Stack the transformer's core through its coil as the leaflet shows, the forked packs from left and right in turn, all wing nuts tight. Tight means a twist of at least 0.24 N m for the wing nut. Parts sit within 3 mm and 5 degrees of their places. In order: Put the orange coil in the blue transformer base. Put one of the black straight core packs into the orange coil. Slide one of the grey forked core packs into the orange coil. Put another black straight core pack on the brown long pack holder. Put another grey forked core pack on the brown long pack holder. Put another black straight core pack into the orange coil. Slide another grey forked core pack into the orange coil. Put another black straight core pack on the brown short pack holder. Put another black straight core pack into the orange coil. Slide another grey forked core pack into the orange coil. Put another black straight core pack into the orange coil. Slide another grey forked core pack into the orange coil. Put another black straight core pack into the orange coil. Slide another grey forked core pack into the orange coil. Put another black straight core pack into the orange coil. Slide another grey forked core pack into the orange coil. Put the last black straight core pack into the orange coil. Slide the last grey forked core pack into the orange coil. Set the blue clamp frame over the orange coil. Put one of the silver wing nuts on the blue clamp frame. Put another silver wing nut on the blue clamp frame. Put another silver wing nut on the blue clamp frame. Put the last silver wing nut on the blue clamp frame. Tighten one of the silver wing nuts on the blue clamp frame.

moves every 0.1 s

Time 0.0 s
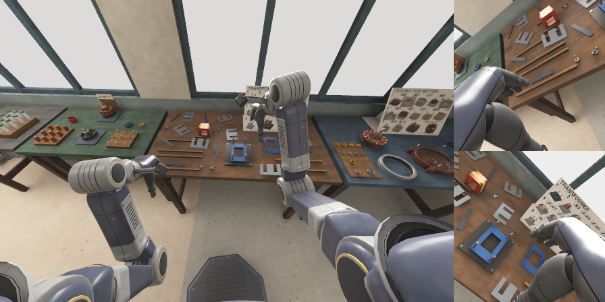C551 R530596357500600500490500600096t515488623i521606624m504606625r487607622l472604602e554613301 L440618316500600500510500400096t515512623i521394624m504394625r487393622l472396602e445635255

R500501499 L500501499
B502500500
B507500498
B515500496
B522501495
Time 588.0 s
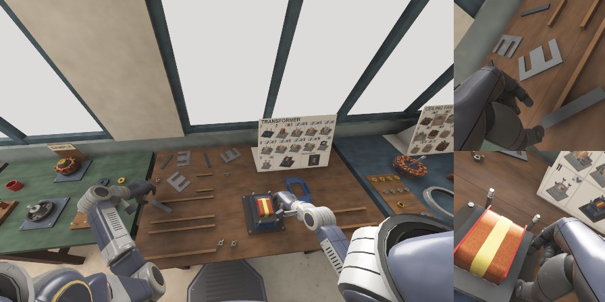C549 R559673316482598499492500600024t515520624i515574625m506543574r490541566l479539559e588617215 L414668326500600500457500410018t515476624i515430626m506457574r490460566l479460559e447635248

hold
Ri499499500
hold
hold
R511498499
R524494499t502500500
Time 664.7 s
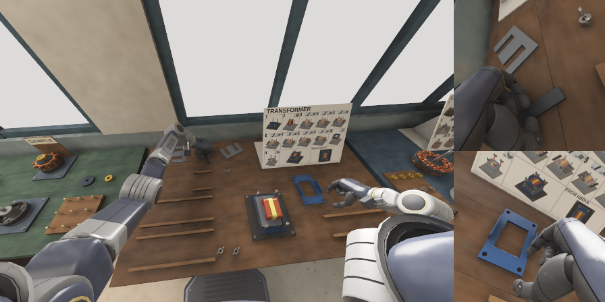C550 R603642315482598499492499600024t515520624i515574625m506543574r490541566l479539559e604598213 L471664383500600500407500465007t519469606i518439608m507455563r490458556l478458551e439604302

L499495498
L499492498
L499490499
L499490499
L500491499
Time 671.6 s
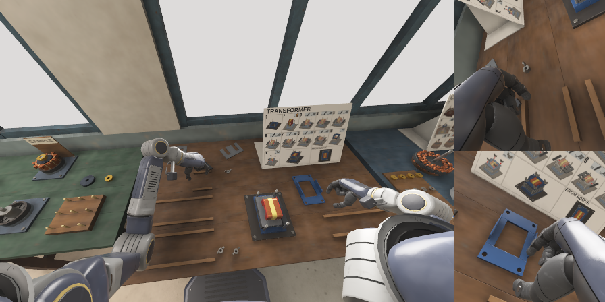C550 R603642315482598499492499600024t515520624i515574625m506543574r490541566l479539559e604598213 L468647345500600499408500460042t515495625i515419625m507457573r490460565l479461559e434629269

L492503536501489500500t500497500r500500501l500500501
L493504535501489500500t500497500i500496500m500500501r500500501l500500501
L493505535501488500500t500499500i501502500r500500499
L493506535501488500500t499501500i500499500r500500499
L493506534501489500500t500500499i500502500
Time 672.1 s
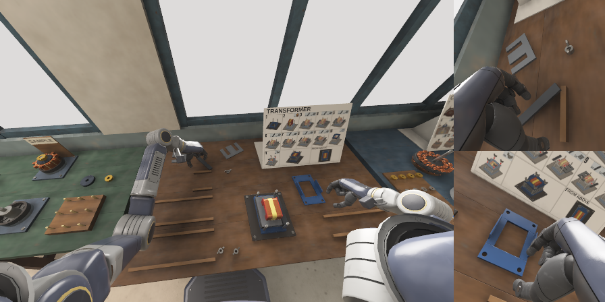C550 R603642315482598499492499600024t515520624i515574625m506543574r490541566l479539559e604598213 L465649366500600499419500441040t515492625i515417625m506457574r490460566l479461560e433624280

L494506531501490500500t500499500i500498500
L495505527501492500500i500499500
L496503520501494500500t500499500
L498502513501496500500
L499501505
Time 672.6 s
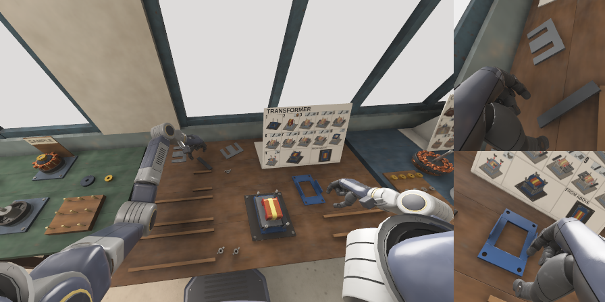C550 R603642315482598499492499600024t515520624i515574625m506543574r490541566l479539559e604598213 L463651377501600500427500432039t515491624i515416625m506457574r490460566l479461560e434618288

hold
hold
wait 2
Lt500503501i500496501
Lt500510501i500488501
Lt500512501i500486500
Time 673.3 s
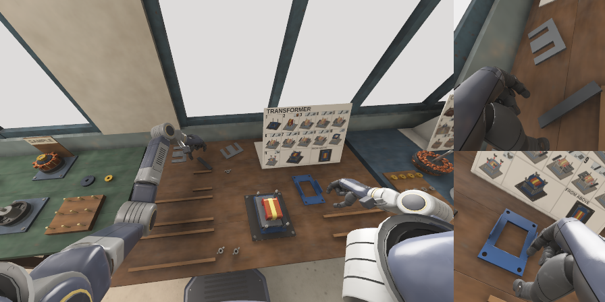C550 R603642315482598499492499600024t515520624i515574625m506543574r490541566l479539559e604598213 L463651377500600500427500432046t515495625i515410626m506457574r490460566l479461560e434618288

Lt500513499i500487498
Lt500513497i500490497
hold
hold
hold
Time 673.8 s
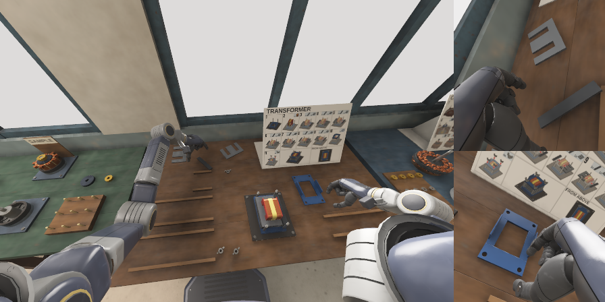C550 R603642315482598499492499600024t515520624i515574625m506543574r490541566l479539559e604598213 L463651377500600500427500432072t515513623i515394623m506457574r490460566l479461560e434618288

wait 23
Lt500498501i500502501
L499503500t500485502i500516502
L500506500t500483499i500518498
L501508500500499501500
L501510500t500492493i500510486
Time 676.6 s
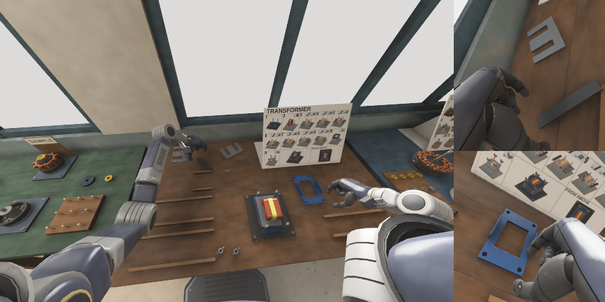C550 R603642315482598499492499600024t515520624i515574625m506543574r490541566l479539559e604598213 L463653378500600500427500431046t515496623i515412623m506457574r490460566l479461560e434618287

L500511499500500500500t501490487i501511485
L500511499t501490486i502510488
L499511499t501488489i502510495
L499511499t500491496i500502500
L499510499t500497498i500501499m500500499l500500499
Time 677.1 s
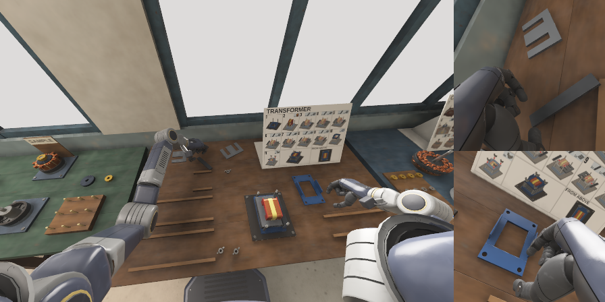C550 R603642315482598499492499600024t515520624i515574625m506543574r490541566l479539559e604598213 L463658378500600500427500431023t516481607i517428608m506457574r490460566l479461560e435619287

L499509499t500498499i500503500m500499500
L499507500t501498499
L500504500m500500501
Lt500497500
L499501499t500499500i501502499m500501500
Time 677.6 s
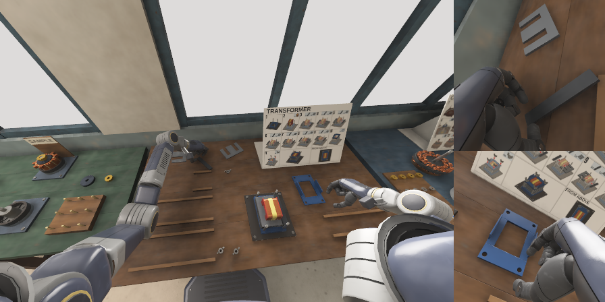C550 R603642315482598499492499600024t515520624i515574625m506543574r490541566l479539559e604598213 L463661378500600500427500431018t517477606i517431608m506456575r490460566l479461559e435619287

Lt500498500i500501500l500500501
Lt500500499i500502499l501500500
Lt500499500i499499500
L499502499i500499500
L499504498
L499507498
L498507499
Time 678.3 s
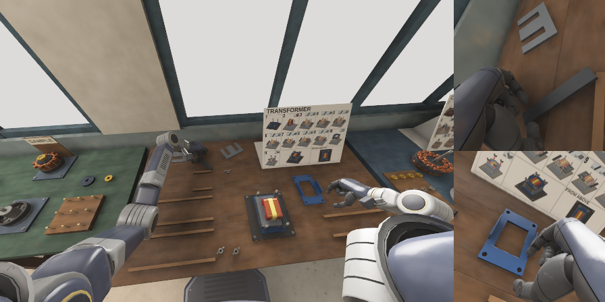C550 R603642315482598499492499600024t515520624i515574625m506543574r490541566l479539559e604598213 L463663378500600500427500431016t517475606i517431608m506457574r490460566l479461559e435620286

L499505500500501500500
L499503499
L499502499
hold
hold
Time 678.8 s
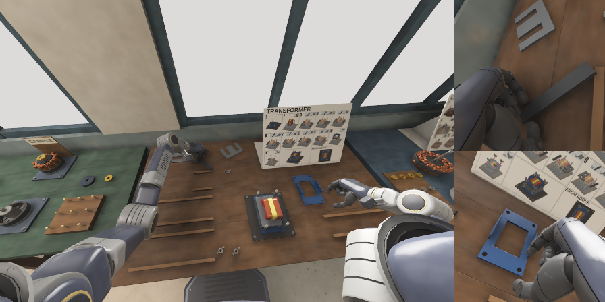C550 R603642315482598499492499600024t515520624i515574625m506543574r490541566l479539559e604598213 L463664378500600500427500432016t517475606i517431608m506457574r490460566l479461559e435620286

hold
hold
L500501499
L500502499
hold
L499502499
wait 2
Lt501496500i501504500
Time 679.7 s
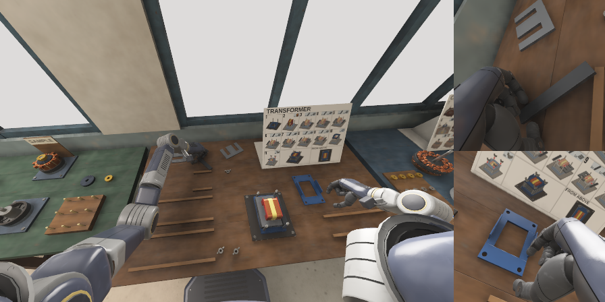C550 R603642315482598499492499600024t515520624i515574625m506543574r490541566l479539559e604598213 L463665378500600500427500432016t517475606i517431607m506457574r490460566l479461559e435620286

Lt501495500
Li500505500
Li500504501
Li500504501
Lt500499500i501505500
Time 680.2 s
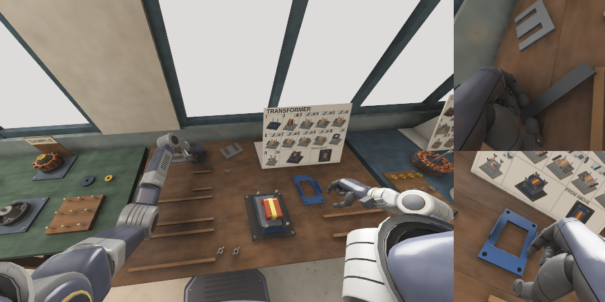C550 R603642315482598499492499600024t515520624i515574625m506543574r490541566l479539559e604598213 L463665378500600500427500432008t518470606i518437608m506457574r490460566l479461559e435620286

Lt500497500i501505500
L499502499t500500499i500501499
Lt500498498i500502498m500499499r500500499
Lt500495497i500504497m500500497r500500497l500500498
Li501505498l500500497
Lt500495498i501506498m500500497r500500497
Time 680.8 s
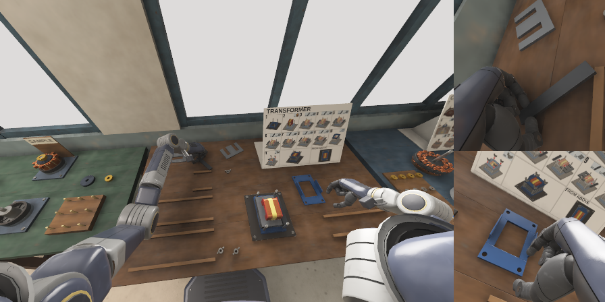C550 R603642315482598499492499600024t515520624i515574625m506543574r490541566l479539559e604598213 L463665378500600500427500432006t518468605i518439607m506457572r490460563l479461557e435620286

L499502499m500500497r500500497l501500497
Lm500500497r500500497
Lm500500497r500500497l501499498
Lm500500497r500499497l500500498
hold
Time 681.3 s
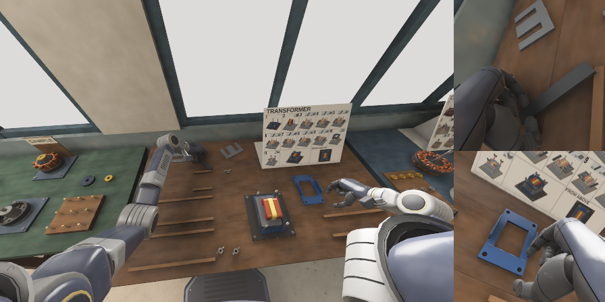C550 R603642315482598499492499600024t515520624i515574625m506543574r490541566l479539559e604598213 L463665378500600500427500432005t518468605i518439607m507457567r490460559l479461553e435620286

Lm500500497r500499498l500499498
hold
hold
L500502498500502500500m500499498r499499499l500499499
L500501496500505500500
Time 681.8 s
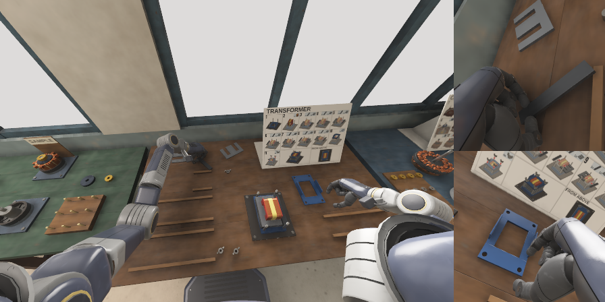C550 R603642315482598499492499600024t515520624i515574625m506543574r490541566l479539559e604598213 L463665378500600500425500434005t518468605i518438608m507456563r490459557l479459552e435620286

L501501494500508500500
L501502493500509500500t500497499m500499500r500499499l500499499
L502502494500510499500
L502502495500510500500
L502501496500510500500
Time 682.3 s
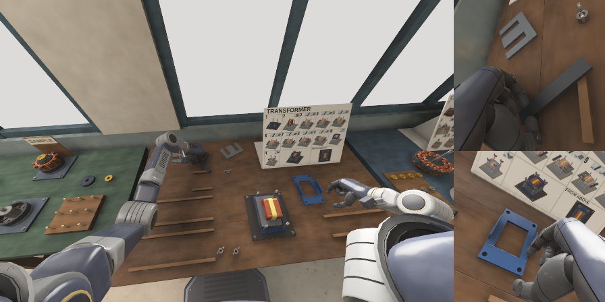C550 R603642315482598499492499600024t515520624i515574625m506543574r490541566l479539559e604598213 L464665375500600500415500448006t518468606i518439607m507455563r490458556l478458551e435618288

L502501496500510500500
L502501497500510500500
L503501498500510500500
L502501498500510500500
L501501497500510500500
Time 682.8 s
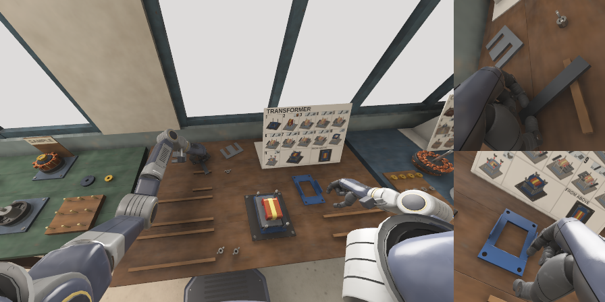C550 R603642315482598499492499600024t515520624i515574625m506543574r490541566l479539559e604598213 L465665374500600500406500465006t518468606i518439607m507455563r490458556l478458551e435615292

L502501497500510500500
L502501498500510500500
L502501498500510500500
L502501498500509500500
L501501498500509500500
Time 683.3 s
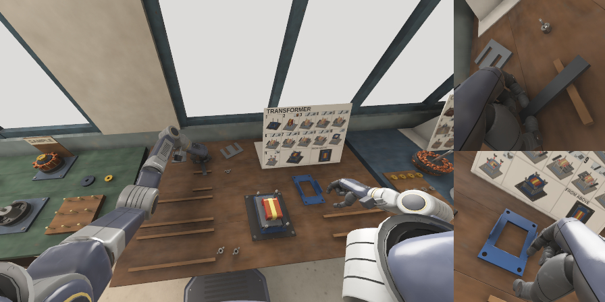C550 R603642315482598499492499600024t515520624i515574625m506543574r490541566l479539559e604598213 L467665374500600500402500482006t518468606i518439607m507455563r490458556l478458551e436610296

L501501498500508499500
L501501498500506499500
L501501499500504500500
hold
hold
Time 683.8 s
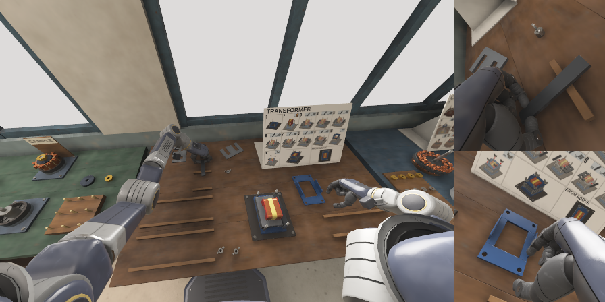C550 R603642315482598499492499600024t515520624i515574625m506543574r490541566l479539559e604598213 L468665373500600500400500491007t518468606i518438608m507455563r490458556l478458551e437607299

hold
Lt500498499i501503499
Lt500500499i500501500
Lt500502500i500499500
Lt500503500i500497500
Lt500504501i500496500
Lt499506501i499494500m500501503r500501502l500501501
Lt499504500i499494500m500501507r500503503l501502505
Lt499503500i499494500m500502507r500502506l500501504
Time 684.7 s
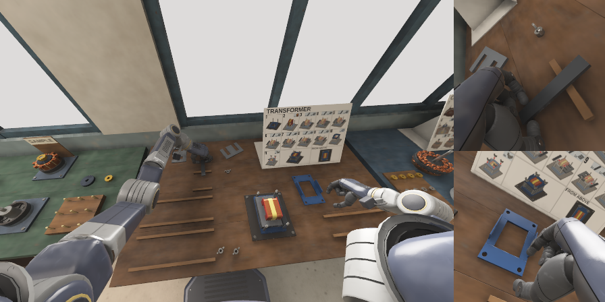C550 R603642315482598499492499600024t515520624i515574625m506543574r490541566l479539559e604598213 L468665373500600500400500491015t518475606i517432607m507456566r490459558l478459552e437607299

Lt499501500i499496500m500501507r500501504l501502504
Lr500500503l500501504
Lt500499500m500500504r500500505l500501505
Lt500497499i500503499m500500501r500500503l500500503
Lt501494499i501506499m500500497r500499499l501499499
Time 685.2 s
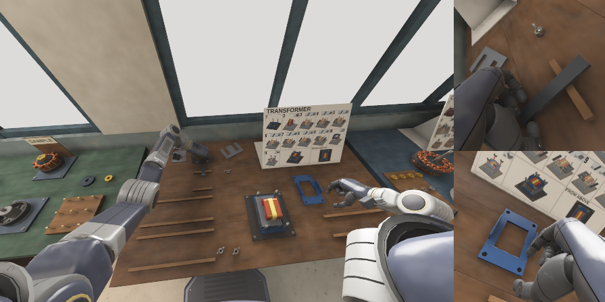C550 R603642315482598499492499600024t515520624i515574625m506543574r490541566l479539559e604598213 L468665373500600500400500491016t517474606i517429607m507457574r490460565l478461559e437607299

Lt500494498i501506498r500500497
Lt500496499m500500497r500500497l501500497
L500497498t499505501i499497502m500500503r500500502l500500502
L500490498r500500502l500500502
L501485495500499500500l500500502
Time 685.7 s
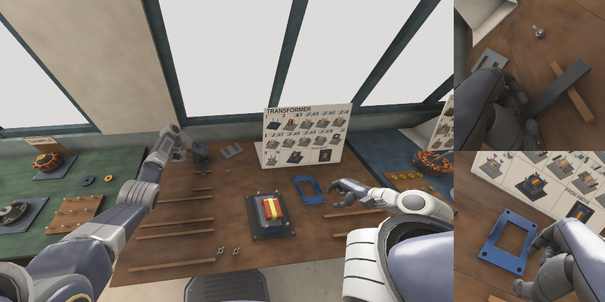C550 R603642315482598499492499600024t515520624i515574625m506543574r490541566l479539559e604598213 L468663373500600500400500490014t517473606i517432607m507457573r490460564l479460558e436607299

L503483487500497500500i500499500r500500502l500501501
L504483481500496500500
L504482479500495500500
L504484477500496500500
L503488475
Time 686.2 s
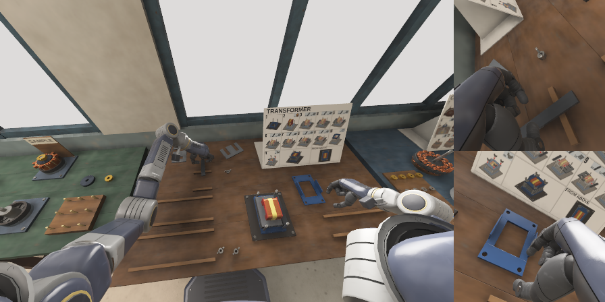C550 R603642315482598499492499600024t515520624i515574625m506543574r490541566l479539559e604598213 L470653364500600501401500483016t517475606i517431607m507457574r490460566l479461559e434617289

L502492475499499500500
L501495476
L501498479
L501499484500500499500
L500500491
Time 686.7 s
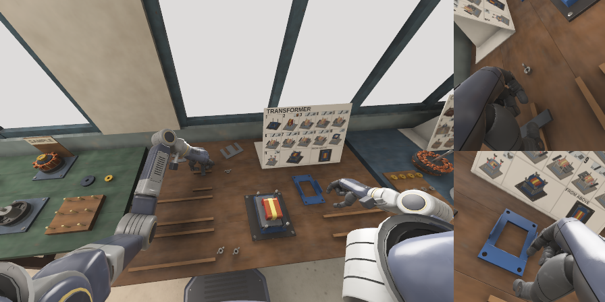C550 R603642315482598499492499600024t515520624i515574625m506543574r490541566l479539559e604598213 L471650353500600500402501482016t517475606i517431607m507457574r490460566l479461559e434624280

L500500496
hold
L499501499
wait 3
Lt501502504i499496506
Lt501510513i497485515
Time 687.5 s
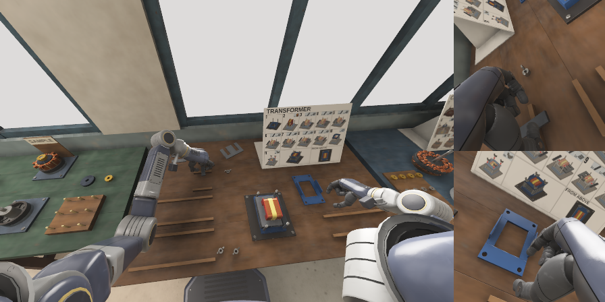C550 R603642315482598499492499600024t515520624i515574625m506543574r490541566l479539559e604598213 L471650352501600500402501482017t517476607i517430609m507457574r490460566l479461559e434624279

Lt500524517i498472516
Lt499528513i500470508
Lt500525504i501481501
Lt500514500
Lt498506499i500497500
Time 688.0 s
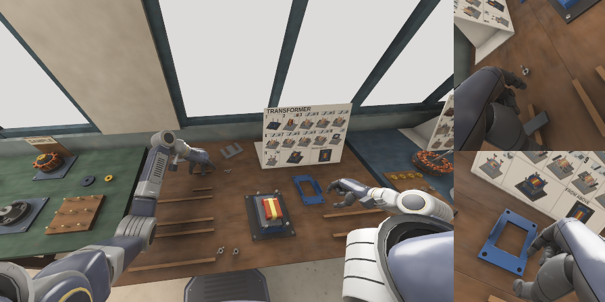C550 R603642315482598499492499600024t515520624i515574625m506543574r490541566l479539559e604598213 L471650352501600500402501482068t517509624i515395624m507457574r490460566l479461559e434624279

Lt498503499i500499500
hold
hold
hold
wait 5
L500503500t500486502i500514502
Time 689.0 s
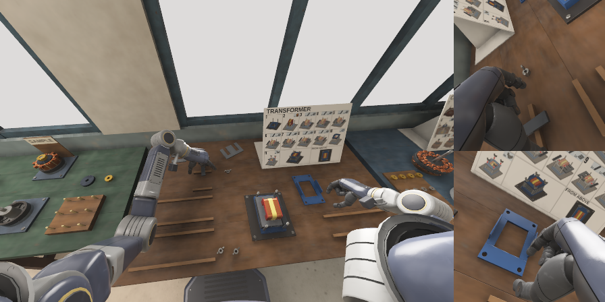C550 R603642315482598499492499600024t515520624i515574625m506543574r490541566l479539559e604598213 L471650352501600500402501482071t515512623i515394624m507457574r490460566l479461559e434624279

L500505500t500482502i500518502
L500507500500501501500i500515501
L500509500t500489500i500511500
L500507500t500489500i500511500
L500504500t500487500i500511500
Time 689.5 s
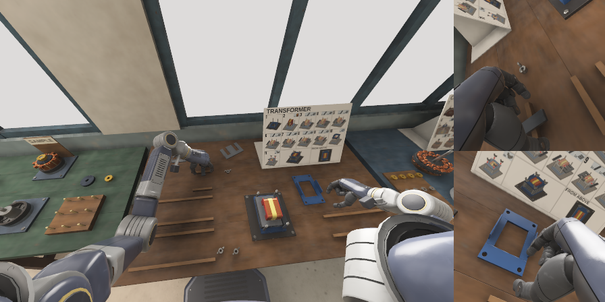C550 R603642315482598499492499600024t515520624i515574625m506543574r490541566l479539559e604598213 L472654352500600500401500483039t515491625i515417626m507457574r490460566l479461559e435624279

Lt500489500i500512500
Lt500491500i500507500
L499501499t500493500i500506500
Lt500497500i500504500
Lt500500499i500502499
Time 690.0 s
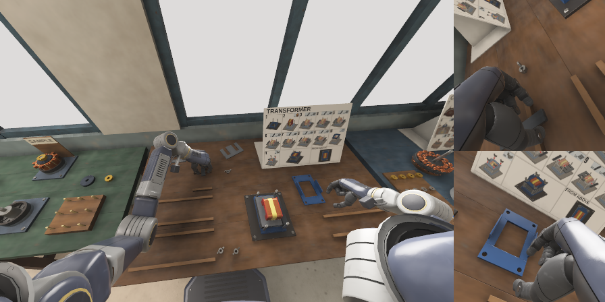C550 R603642315482598499492499600024t515520624i515574625m506543574r490541566l479539559e604598213 L472654352500600500401500483019t515477625i515429626m507457574r490460566l479461559e435624279

Lt500499500i500501500
hold
Lt500498500
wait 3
L499502499
L499503499500501499500
L499505498
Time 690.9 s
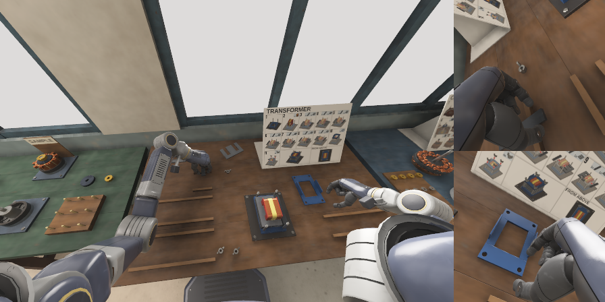C550 R603642315482598499492499600024t515520624i515574625m506543574r490541566l479539559e604598213 L472655352500600500401500484017t515475624i515430626m507457574r490460566l479461559e435624279

L499505499
L499505499
L499505499
L499505498
L499505499
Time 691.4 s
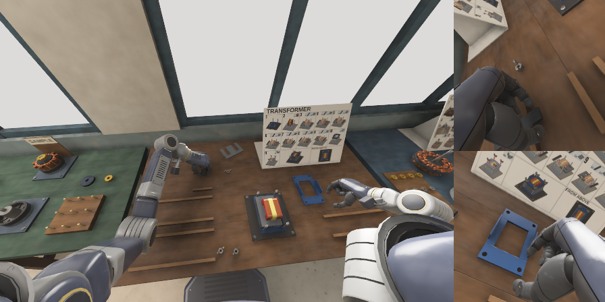C550 R603642315482598499492499600024t515520624i515574625m506543574r490541566l479539559e604598213 L472657352501600500401501484017t515475624i515430626m507457574r490460566l479461559e435625279

hold
L499502499
hold
hold
hold
L499500500t500496500i500505500
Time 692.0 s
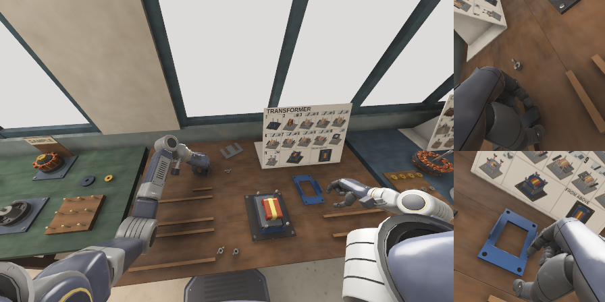C550 R603642315482598499492499600024t515520624i515574625m506543574r490541566l479539559e604598213 L471658352501600500401501484017t515475624i515430626m507457574r490460566l479461559e435625278

Lt500495500i500506500
Li500506500
Lt499496500i500506500
Lt499496500i500506500
Lt500496500i501506500
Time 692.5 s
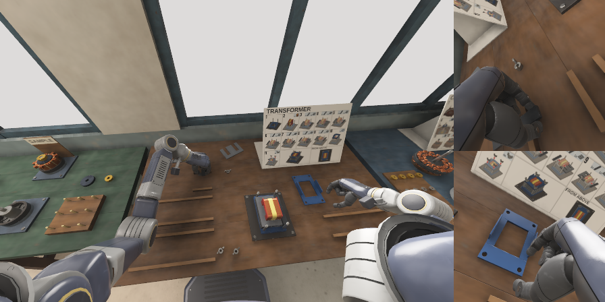C550 R603642315482598499492499600024t515520624i515574625m506543574r490541566l479539559e604598213 L471658352501600500401501484007t515470625i515438626m507457574r490460566l479461559e435625279

Lt501498499i501504499
Lt501493498i501509497m500500498r500500499l500499499
Lt501488496i502513495m500500497r500500497l501500497
Lt501486496m500500497
Lt501485496i502513496m500500497r500500497l501500497
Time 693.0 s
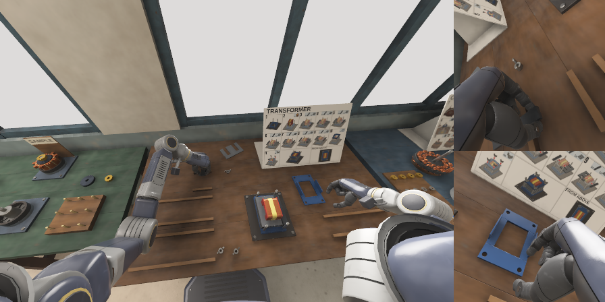C550 R603642315482598499492499600024t515520624i515574625m506543574r490541566l479539559e604598213 L471658352501600500401501484006t515469624i516440625m507457571r490460563l479461557e435625278

Lm500500497r500500497l500500497
Lm500500497
Lt501487496m500500497r500500497l500500498
Lm500500497r500499497l500499498
L499500499
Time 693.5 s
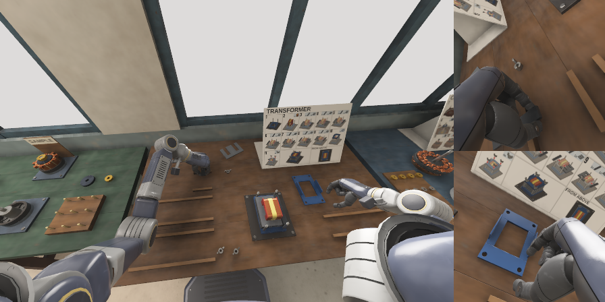C550 R603642315482598499492499600024t515520624i515574625m506543574r490541566l479539559e604598213 L471658352501600500401501484005t515469624i515440626m507456567r490460559l479460553e435625279

L499498499m500500497r500499498l500499498
L499495500
L500492501
L500490502501501500500m500499498r499499499l500499499
L499489503
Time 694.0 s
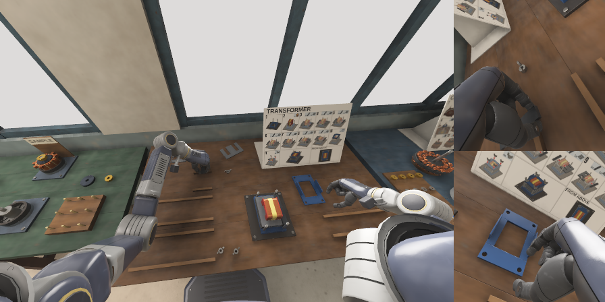C550 R603642315482598499492499600024t515520624i515574625m506543574r490541566l479539559e604598213 L471654353500600500401501485006t515469624i515440626m507456563r490459557l478459551e435624280

L499490503
L499490504r500499499l500499500
L499490504
L498491504
L498492504
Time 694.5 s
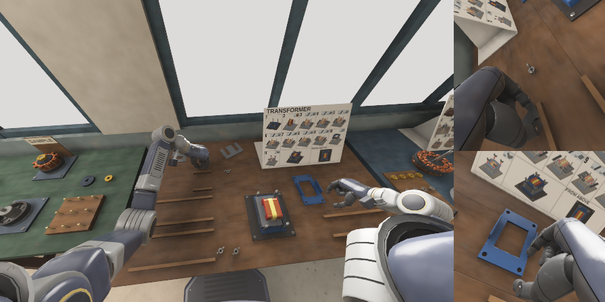C550 R603642315482598499492499600024t515520624i515574625m506543574r490541566l479539559e604598213 L471648356500600500401501485006t515469624i515440626m507455563r490458556l478458551e434622283

L498492505
L498492506t502487497i502512496r500499500
L498492506t501495499i501505498
L497493507
L497494507t499504502i499496502m499501512r500503510l501503509
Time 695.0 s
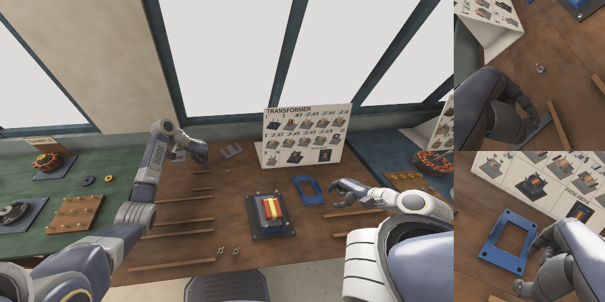C550 R603642315482598499492499600024t515520624i515574625m506543574r490541566l479539559e604598213 L470644360500600500401500485000t516459622i517450623m507455563r490457556l478458551e434618288

L500502497t499502502i499497502
Lt499500502i499499502
Lt500497501i500502501l500500502
Lt500496500i500503500
Lt501495499i501505499
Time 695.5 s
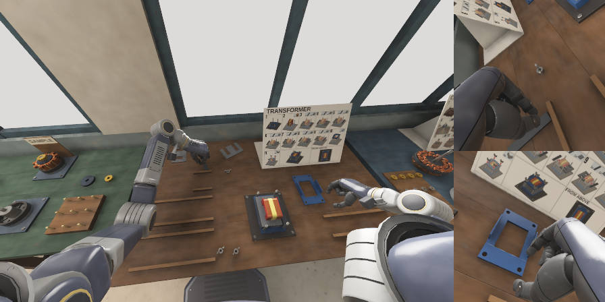C550 R603642315482598499492499600024t515520624i515574625m506543574r490541566l479539559e604598213 L471645359500600501401501485000t515460625i516447626m506456574r490460566l479461560e434619287

L499501500t500495498i501506498m500500499r500500499l500500499
L499503504500498500500t500503500i500497500
L498505509500496500500t500515500i498482501r500499500
L498507513500494500500t500521500i499483500m500500501r500500501l500500501
L498508515500493500500t500517500i499482500m500500501l500500501
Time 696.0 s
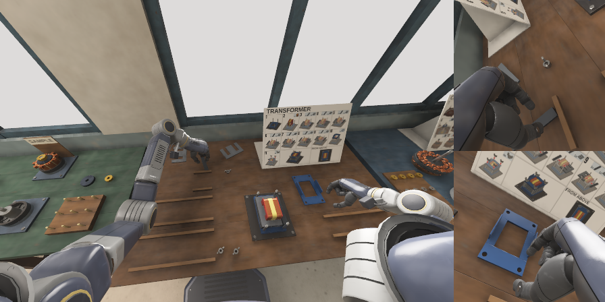C550 R603642315482598499492499600024t515520624i515574625m506543574r490541566l479539559e604598213 L470647364500600500402500478015t515475625i516434626m506456574r490460566l479461560e434618289

L498509515500493500500i500490499
L498509515500493500500
L498508514501493500500
L498506512501494500500
L498504508500496500500
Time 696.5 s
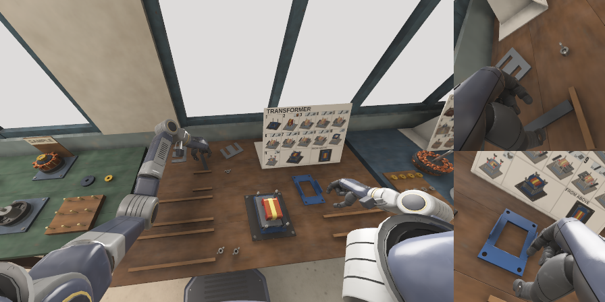C550 R603642315482598499492499600024t515520624i515574625m506543574r490541566l479539559e604598213 L469651372500600500406500466025t515481625i516426625m506456575r490460566l478461560e435615291

L499503505500498500500
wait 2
L499500499
Lt500502500i499497501
Lt500510501i499489501
Lt500521501i499481501
